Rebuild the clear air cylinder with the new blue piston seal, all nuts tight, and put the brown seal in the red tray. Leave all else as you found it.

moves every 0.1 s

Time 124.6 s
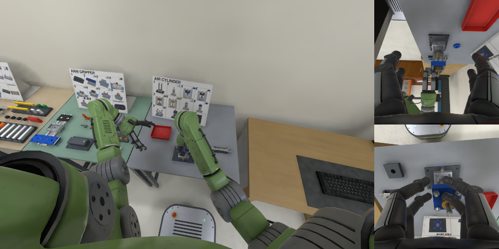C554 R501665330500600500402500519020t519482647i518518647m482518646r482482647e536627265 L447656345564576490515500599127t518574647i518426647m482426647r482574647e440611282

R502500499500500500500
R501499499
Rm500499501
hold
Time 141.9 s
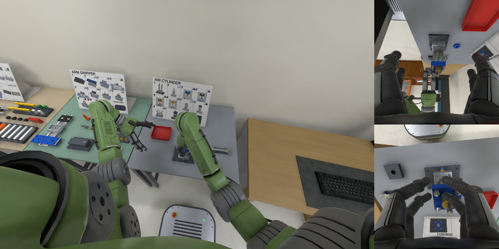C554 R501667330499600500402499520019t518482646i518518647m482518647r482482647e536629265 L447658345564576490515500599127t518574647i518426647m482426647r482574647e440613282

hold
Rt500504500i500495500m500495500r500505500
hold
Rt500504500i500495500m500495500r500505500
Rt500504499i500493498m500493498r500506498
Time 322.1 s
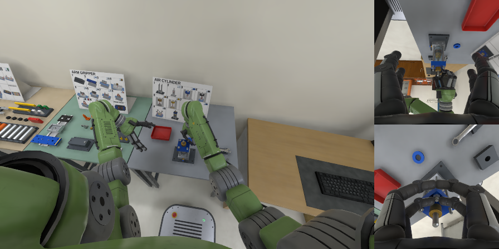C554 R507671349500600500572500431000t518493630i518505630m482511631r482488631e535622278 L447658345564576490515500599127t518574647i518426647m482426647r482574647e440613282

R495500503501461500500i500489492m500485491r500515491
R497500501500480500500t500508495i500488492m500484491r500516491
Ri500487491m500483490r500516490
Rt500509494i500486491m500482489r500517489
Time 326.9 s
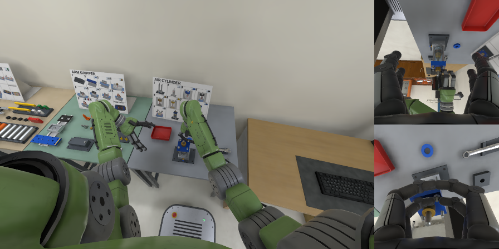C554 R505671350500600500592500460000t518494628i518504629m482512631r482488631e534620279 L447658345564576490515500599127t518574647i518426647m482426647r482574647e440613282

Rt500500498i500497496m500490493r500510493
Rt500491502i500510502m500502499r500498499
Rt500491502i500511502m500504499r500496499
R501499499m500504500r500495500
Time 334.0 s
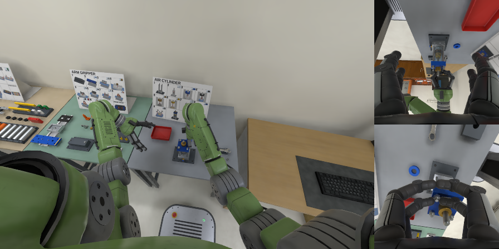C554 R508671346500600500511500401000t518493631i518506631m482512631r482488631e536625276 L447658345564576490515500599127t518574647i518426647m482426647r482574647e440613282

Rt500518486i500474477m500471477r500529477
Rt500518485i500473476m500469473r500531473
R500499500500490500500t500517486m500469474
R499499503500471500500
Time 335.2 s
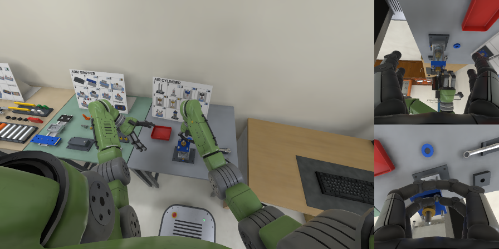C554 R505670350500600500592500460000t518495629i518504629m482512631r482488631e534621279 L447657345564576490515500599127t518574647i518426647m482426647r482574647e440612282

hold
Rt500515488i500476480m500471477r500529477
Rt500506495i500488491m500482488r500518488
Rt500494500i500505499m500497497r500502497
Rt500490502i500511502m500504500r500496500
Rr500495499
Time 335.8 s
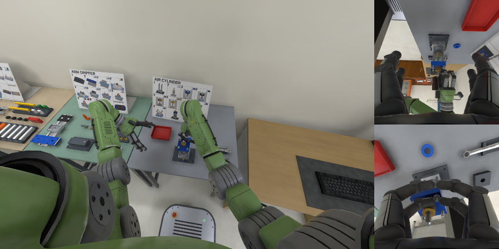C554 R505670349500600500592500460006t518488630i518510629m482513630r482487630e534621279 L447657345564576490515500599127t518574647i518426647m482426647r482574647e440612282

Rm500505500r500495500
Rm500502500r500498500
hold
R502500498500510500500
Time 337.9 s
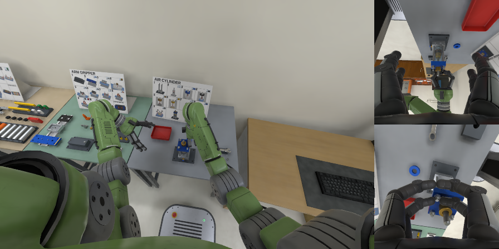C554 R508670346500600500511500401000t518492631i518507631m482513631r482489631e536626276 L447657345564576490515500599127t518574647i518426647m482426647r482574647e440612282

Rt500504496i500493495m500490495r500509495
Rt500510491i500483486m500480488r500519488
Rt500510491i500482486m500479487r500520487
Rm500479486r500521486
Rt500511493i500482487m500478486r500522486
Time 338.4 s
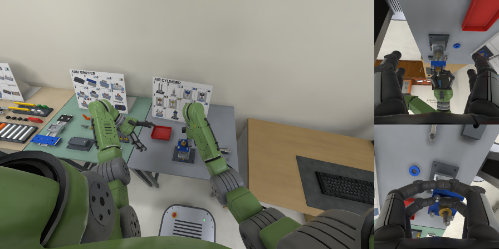C554 R508670346500600500511500401000t518494629i518505630m482512631r482489631e536626276 L447657345564576490515500599127t518574647i518426647m482426647r482574647e440612282

R500499500500489500500t500511492i500481486m500478485r500523485
R499500503500471500500t500511491i500481485m500477484r500523484
R498500505500457500500t500511491i500481485m500476483r500524483
R497500505500452500500t500512491r500524482
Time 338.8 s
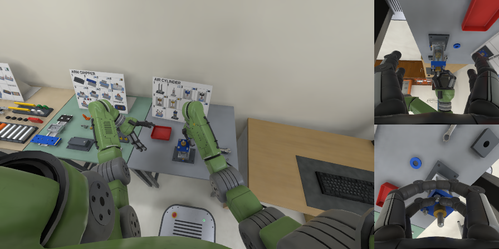C554 R507670348500600500552500415000t518495629i518504629m482512631r482489631e535624277 L447657345564576490515500599127t518574647i518426647m482426647r482574647e440612282

R496500504501451500500i500480485m500475482r500525482
R495500504501452500500t500513491i500479484m500474481r500526481
R496500502500462500500t500513490i500479483r500526480
R498500500500480500500i500478483m500473480r500527480
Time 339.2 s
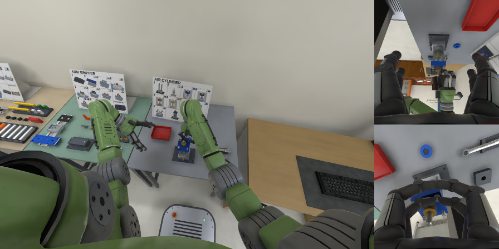C554 R506670350500600500590500455000t518495629i518505629m482512631r482489631e534621279 L447657345564576490515500599127t518574647i518426647m482426647r482574647e440612282

Rt500514489i500478482m500472479r500527479
R501500499i500477481m500472478r500528478
Rt500515488i500477480m500471477
Rt500513490i500479483m500473480r500526480
Rt500504496i500491493m500484490r500515490
Rt500494501i500505500m500498498r500501498
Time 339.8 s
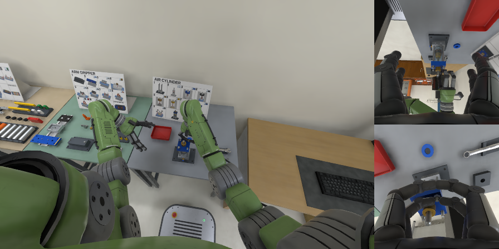C554 R505670350500600500592500460000t518495629i518504629m482512631r482489631e534621279 L447657345564576490515500599127t518574647i518426647m482426647r482574647e440612282

Rt500490502i500511502m500503500r500496500
Rm500504500r500495500
Rm500505500r500495500
Rm500502500r500498500
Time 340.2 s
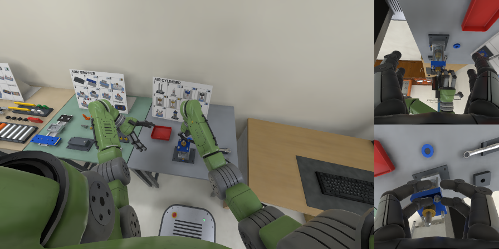C554 R505671350500600500592500460013t518485630i518514630m482515631r482485631e534621279 L447657345564576490515500599127t518574647i518426647m482426647r482574647e440612281

hold
R502498498501510500500
R505499496500529500500
R506499494500543500500
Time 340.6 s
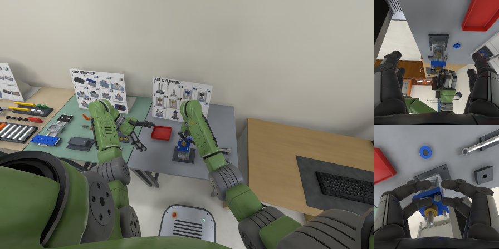C554 R506670349500600500583500444015t518484631i518515631m482516630r482484630e535622278 L447657345564576490515500599127t518574647i518426647m482426647r482574647e440612282

R506500493500548500500
R505500493500549500500
R505500492500549500500
R503499493500538500500
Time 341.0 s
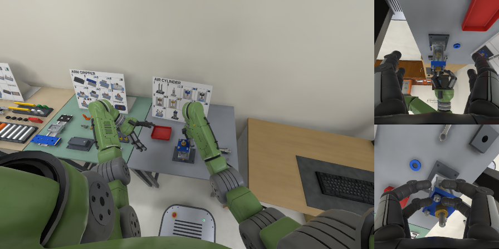C554 R508670347500600501528501404015t518484631i518515631m482516630r482484630e536625276 L447657345564576490515500599127t518574647i518426647m482426647r482574647e440612282

R501499496500519500500
hold
hold
hold
Rt500506500i500495500m500495500r500505500
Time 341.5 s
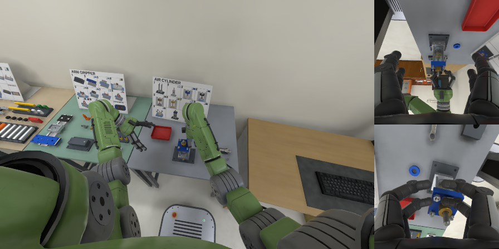C554 R508670346500600500511500401015t518484631i518515631m482516630r482484630e536626276 L447657345564576490515500599127t518574647i518426647m482426647r482574647e440612282

hold
Rt500505500i500495500m500495500r500505500
Rt500504500i500495500m500495500r500505500
Ri500495500m500501500r500501500
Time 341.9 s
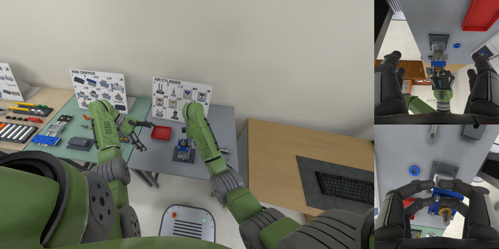C554 R508670346500600501511501401003t518491631i518510631m482512631r482488631e536626276 L447657345564576490515500599127t518574647i518426647m482426647r482574647e440612282

Rt500503500i500495500m500500499r500500499
Rt500504500i500496500m500500499r500500499
Rt500501498i500496497m500495497r500505497
Rt500507493i500487490m500485491r500515491
Rt500514487i500477480m500475482r500525482
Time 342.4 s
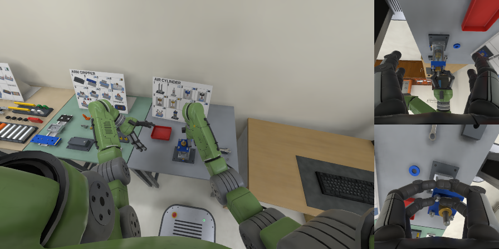C554 R508670346500600500511500401000t518494629i518504629m482512630r482488630e536626276 L447657345564576490515500599127t518574647i518426647m482426647r482574647e440612282

Rt500518484i500473475m500469474r500531474
Rt500518486i500474476
R501499500500490500500t500517487i500474477
R500499503500471500500
R499499505500457500500
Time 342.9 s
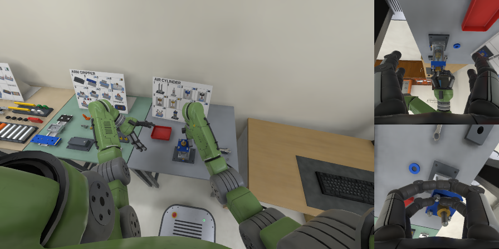C554 R508670346500600500521500402000t518495628i518504628m482512631r482488631e536625276 L447657345564576490515500599127t518574647i518426647m482426647r482574647e440612282

R498499505500452500500
R497499505500452500500
R496499504500452500500
R496499502501462500500
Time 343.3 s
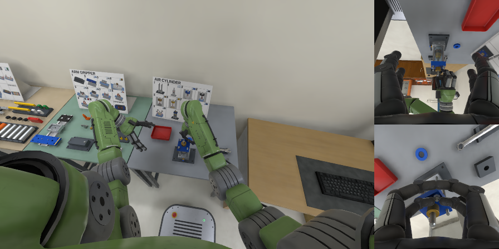C554 R506670349500600500583499444000t518495628i518504629m482512631r482488631e535621279 L447657345564576490515500599127t518574647i518426647m482426647r482574647e440612282

R499499501501480501500
hold
hold
Rm500469474r500531474
Rt500511492i500481485m500475482r500525482
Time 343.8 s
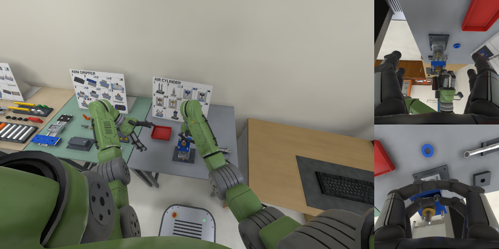C554 R506670350500600500592500460000t518495628i518504629m482512631r482488631e535621279 L447657345564576490515500599127t518574647i518426647m482426647r482574647e440612282

Rt500499498i500497496m500490493r500510493
Rt500491502i500510501m500502499r500498499
Rt500491502i500511502m500504500r500496500
Ri500510503m500505500r500495500
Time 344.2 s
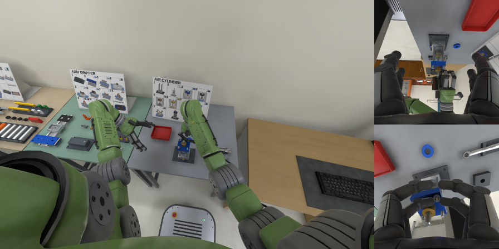C554 R506670350500600500592501460006t518488629i518510629m482513630r482487630e535621279 L447657345564576490515500599127t518574647i518426647m482426647r482574647e440612282

Rt500497501m500503501
Rr500499501
R500499498500503500500
R503500497500519500500r500501500
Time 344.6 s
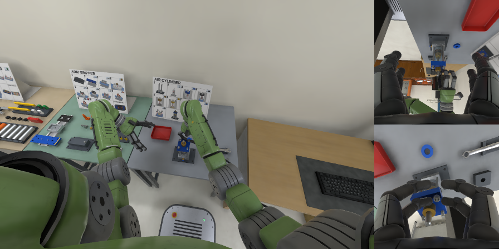C554 R506670349500600500590500456014t518485630i518515631m482516631r482484631e535621279 L447657345564576490515500599127t518574647i518426647m482426647r482574647e440612282

R505500495500537500500
R507500494500547500500
R506499493500549500500
R505499492500549500500
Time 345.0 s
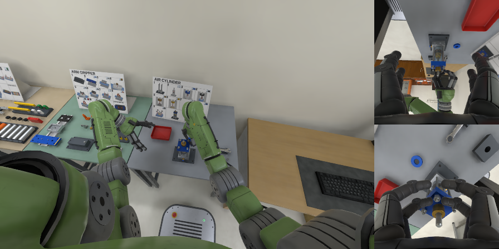C554 R508670347500600501544501410014t518485630i518515631m482516631r482485631e536624277 L447657345564576490515500599127t518574647i518426647m482426647r482574647e440612282

R503500492499545500500
R502500494499529500500
R501499497500511500500
hold
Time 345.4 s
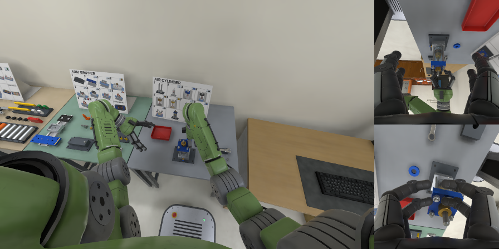C554 R508670346500600500511500401014t518485630i518515631m482516631r482485631e536625276 L447657345564576490515500599127t518574647i518426647m482426647r482574647e440612282

hold
Rt500503500i500497500m500497500r500503500
Rt500505500i500495500m500495500r500505500
R501499500i500495500m500495500r500505500
Rt500504500i500495500m500495500r500505500
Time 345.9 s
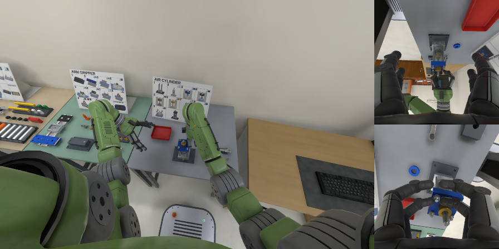C554 R508670346500600500511500401006t518489630i518511631m482512631r482488631e536625276 L447657345564576490515500599127t518574647i518426647m482426647r482574647e440612282

Rt500503500i500495500m500498500r500499500
Rt500503500i500495500m500499499r500499499
Rt500503500i500495500r500499499
R501500499t500504500
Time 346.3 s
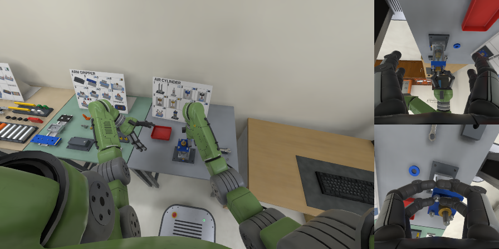C554 R508670346500600500511500401000t518492631i518507631m482512631r482488631e536625276 L447657345564576490515500599127t518574647i518426647m482426647r482574647e440612282

Rt500501499i500497498m500497499r500503499
Rt500502497i500495496m500494497r500506497
Rt500503497i500494496m500493497r500506497
Ri500494497m500492497r500507497
R501499499500497500500t500504498i500493496m500491496r500508496
R500499502500481500500i500492496m500490496r500509496
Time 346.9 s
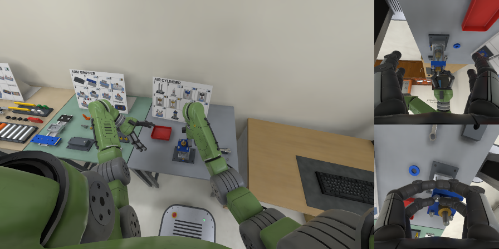C554 R508670346500600500516500401000t518493630i518505630m482511631r482488631e536625276 L447657345564576490515500599127t518574647i518426647m482426647r482574647e440612282

R499500505500463500500t500505498m500490495r500510495
R498499506500454500500t500505497i500491495m500489494r500511494
R497499505501452500500t500506496i500491494m500488493
R495499505501451500500t500506496i500490493m500487493r500512493
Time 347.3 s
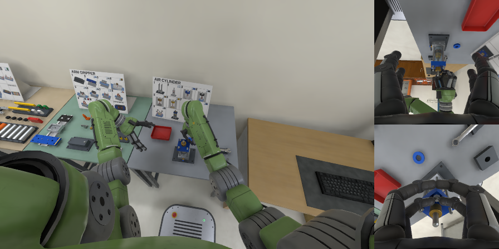C554 R507670348500600500566500425000t518493630i518504630m482512631r482488631e535622278 L447657345564576490515500599127t518574647i518426647m482426647r482574647e440612282

R495499503500454500500t500507496i500489493m500486492r500513493
R497499502500471500500i500488492r500514492
Rt500508495m500485491r500515491
R501499499501498501500i500487491m500484490
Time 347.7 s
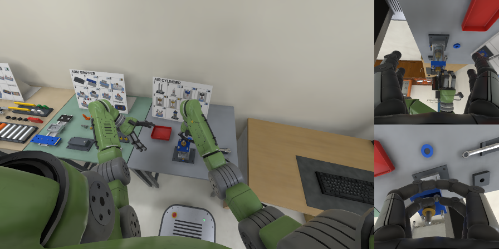C554 R506670350500600500592500460000t518493630i518504630m482512631r482488631e534620279 L447657345564576490515500599127t518574647i518426647m482426647r482574647e440612282

Rt500509494i500486490m500483489r500516490
Ri500485490r500517489
R501500499500501500500m500482489
Rt500505496i500491493m500487492r500512492
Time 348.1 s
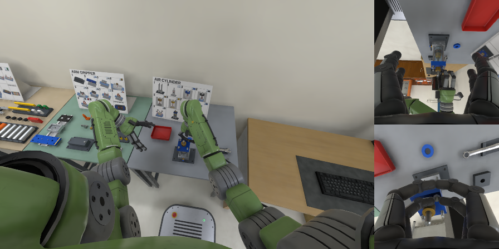C554 R506670350500600500592500460000t518493630i518504630m482512631r482488631e535620279 L447657345564576490515500599127t518574647i518426647m482426647r482574647e440612282

Rt500497499i500502498m500496497r500503497
Rt500492501i500510500m500503499r500497499
Rt500492501i500511501m500504499r500496499
Rm500505500r500496500
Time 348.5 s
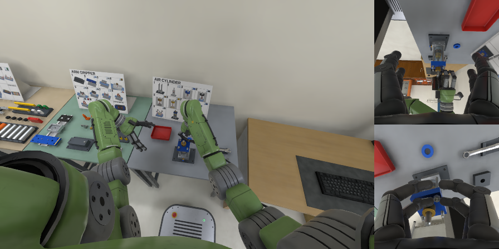C554 R506670350500600500592500460008t518487630i518511630m482513630r482487630e534620279 L447657345564576490515500599127t518574647i518426647m482426647r482574647e440612282

Rm500503501
hold
R501499498500503500500
R503499497500519500500m500499500
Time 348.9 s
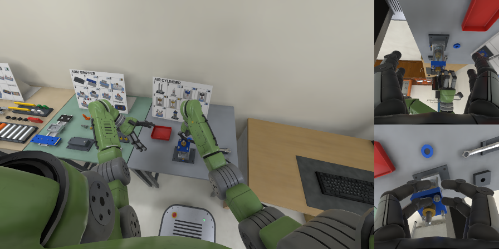C554 R506670350500600500591500459015t518485630i518515630m482516631r482484630e534620279 L447657345564576490515500599127t518574647i518426647m482426647r482574647e440612282

R505499496500537500500
R507499494500547500500
R506500493500549500500
R504500492500549500500
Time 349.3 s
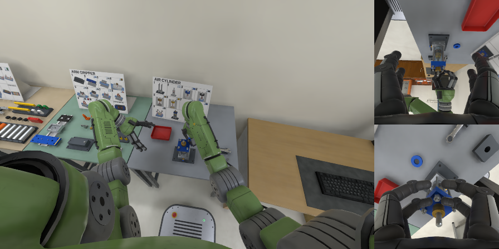C554 R508670347500600501544501410015t518485630i518515630m482515631r482484630e536623277 L447657345564576490515500599127t518574647i518426647m482426647r482574647e440612282

R503499492500545500500
R502499495500529500500
hold
hold
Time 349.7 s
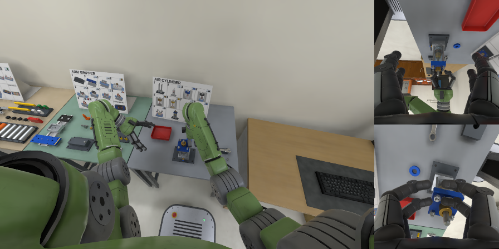C554 R508670346500600501511501401015t518485630i518515630m482515631r482484630e536625276 L447657345564576490515500599127t518574647i518426647m482426647r482574647e440612282

hold
Rt500503500i500497500m500497500r500502500
R501499498t500505500i500495500m500495500r500505500
Rm500495500
Rt500504500i500495500m500495500r500505500
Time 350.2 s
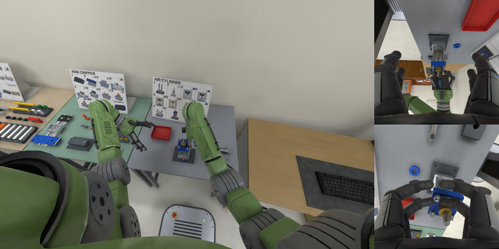C554 R508670346500600500511500401007t518489630i518512630m482512631r482488630e536625276 L447657345564576490515500599127t518574647i518426647m482426647r482574647e440612282

Rt500503500i500495500m500500499r500505500
Rt500503500i500495500r500499500
Rt500503500i500495500r500500499
Rt500504500
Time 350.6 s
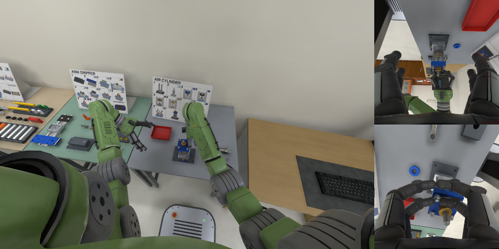C554 R508670346500600500511500401000t518492630i518507631m482512630r482488631e536625276 L447657345564576490515500599127t518574647i518426647m482426647r482574647e440612282

Rt500499500i500499500r500501500
Rt500504497i500492495m500491496r500509496
Rt500512491i500480486m500480488r500520488
Rt500519485i500473476m500471478r500529477
R501500499500497500500t500520484i500472474m500469475r500531474
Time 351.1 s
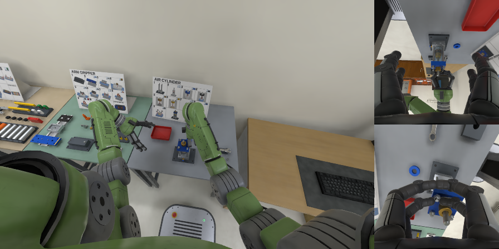C554 R508670346500600500512500401000t518494629i518504630m482512631r482488631e536625276 L447657345564576490515500599127t518574647i518426647m482426647r482574647e440612282

R500500501500481500500m500469474
R499499504500463500500t500518485
R497499505500453500500
R496499505500451500500
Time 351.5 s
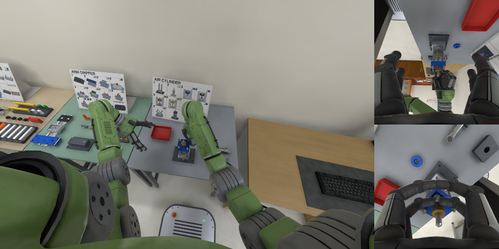C554 R507670348500600500560500420000t518495629i518504630m482512631r482488631e535623277 L447657345564576490515500599127t518574647i518426647m482426647r482574647e440612281

R495499504500452500500
R495499503501455500500
R497499501501471501500
R499499500500488501500
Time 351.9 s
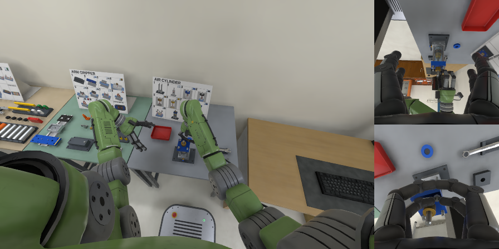C554 R505670350500600500591500460000t518495629i518504630m482512631r482489631e534620279 L447657345564576490515500599127t518574647i518426647m482426647r482574647e440612282

R500500499500498500500
hold
Ri500473475
Rt500512490i500480483m500475482r500524481
Rt500500497i500497495m500490493r500509493
Rt500491501i500510500m500502499r500497499
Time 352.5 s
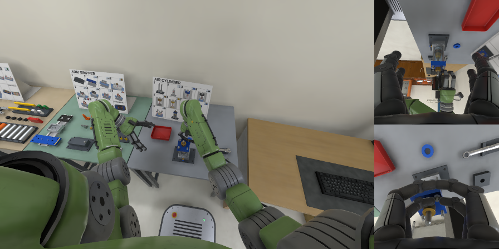C554 R505670350500600500592500460000t518494629i518504629m482512631r482489631e534620279 L447657345564576490515500599127t518574647i518426647m482426647r482574647e440612282

Rt500491502i500512502m500504500r500495500
R501499499r500495500
hold
Rm500501500r500499500
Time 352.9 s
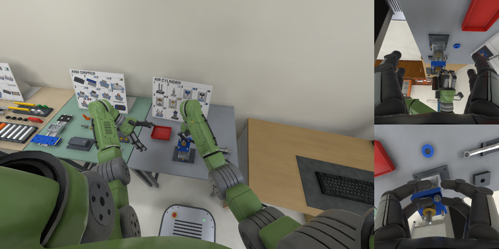C554 R505670350500600500592500460013t518485631i518515631m482515631r482485630e534620279 L447657345564576490515500599127t518574647i518426647m482426647r482574647e440612281

R502499498500503500500
R503499497500519500500
R505500496500537500500
R506500494500547500500
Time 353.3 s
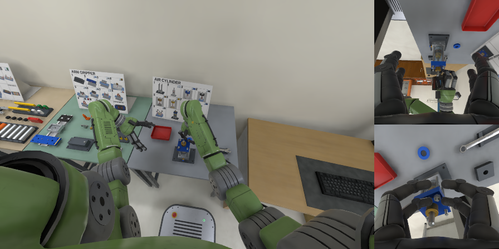C554 R506670349500600500578500438015t518485631i518516631m482516630r482484630e535621278 L447657345564576490515500599127t518574647i518426647m482426647r482574647e440612282

R506499493500549500500
R505499492500549500500
R504499492500545500500
R502499494500529500500
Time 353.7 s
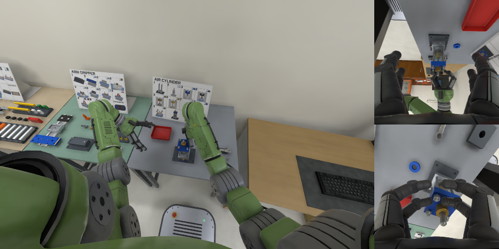C554 R508670346500600500521500402015t518485631i518516631m482516630r482484630e536625276 L447657345564576490515500599127t518574647i518426647m482426647r482574647e440612282

hold
R500500499500502500500
hold
hold
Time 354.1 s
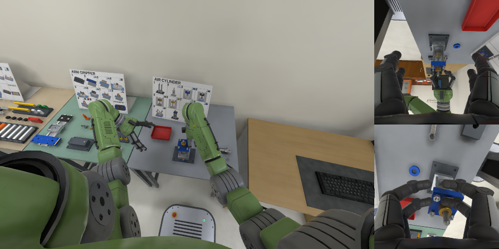C554 R508670346500600500511500401015t518485631i518516631m482516630r482484630e536625276 L447657345564576490515500599127t518574647i518426647m482426647r482574647e440612282

Rt500503500i500497500m500497500r500502500
Rt500506500i500495500m500495500r500505500
hold
Rt500504500i500495500m500495500r500505500
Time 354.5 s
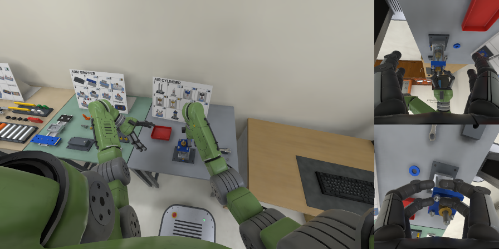C554 R508670346500600500511500401005t518490631i518511631m482512631r482488630e536625276 L447657345564576490515500599127t518574647i518426647m482426647r482574647e440612282

Rt500503500i500495500m500499500r500505500
Rt500503500i500495500m500500499r500499500
Rt500504500i500495500r500500499
Rt500501499i500497498m500496498r500504498
